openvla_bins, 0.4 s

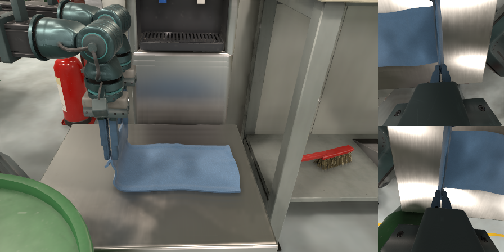R -165 58 629, -6 85 52, 100 3 7, 5. L -170 -18 755, -3 85 52, -100 0 -5, 5. Camera 909, 3 -85 -52

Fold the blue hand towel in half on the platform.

157 129 128 127 129 126 16 156 128 129 128 128 128 15
